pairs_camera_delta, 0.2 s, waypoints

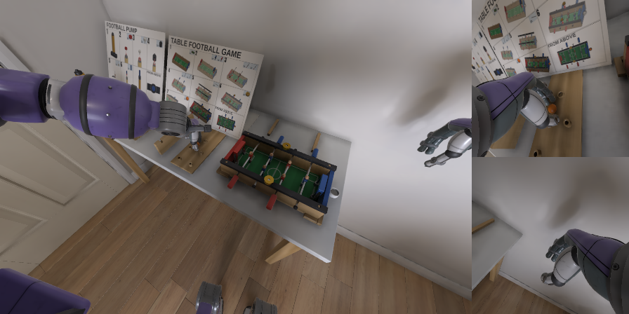R 488 -4 397, 0 62 78, 50 -68 54, 34, tips 15 22 124, 23 72 126, 6 72 126, -10 40 66. L -148 -51 593, -1 62 78, 8 78 -62, 29, tips 15 -24 124, 24 -68 125, 6 -69 125, -10 -40 66. Base. Head 14 52. Camera 1238, 0 -62 -78

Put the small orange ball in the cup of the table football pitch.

R: position x=+0 y=+0 z=+0 grip=-1 thumb thumb_x=+0 thumb_y=+1 thumb_z=+0 index index_x=+0 index_y=+0 index_z=-1 middle middle_x=+0 middle_y=+0 middle_z=-1 ring ring_x=+0 ring_y=+0 ring_z=-1 | L: position x=+0 y=+0 z=+0 grip=-8 thumb thumb_x=+0 thumb_y=-4 thumb_z=+0 index index_x=+0 index_y=+5 index_z=+0 middle middle_x=+1 middle_y=+4 middle_z=+0 ring ring_x=+0 ring_y=+0 ring_z=+0 | base forward=+0 left=+0 turn_left=+0.0
